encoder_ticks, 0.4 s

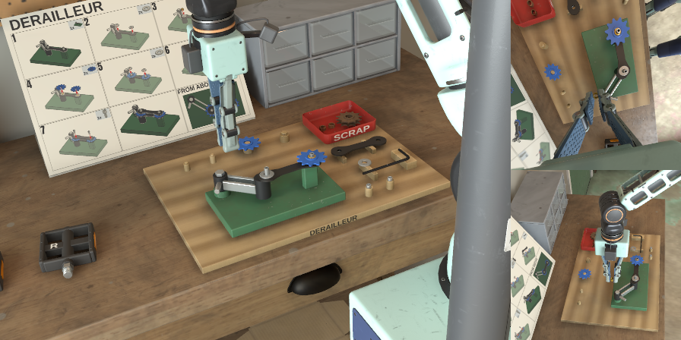R joints -19 28 -3 97 2 55 106, 514 150 1001, 1 1 -100, -100 0 -1, 12. Torso joints 375. Base. Camera -425 452 1555, 79 -29 -53, -40 -91 -9
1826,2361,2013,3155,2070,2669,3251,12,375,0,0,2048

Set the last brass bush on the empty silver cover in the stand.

1830,2255,2006,3322,2067,2614,3239,8,375,0,0,2048
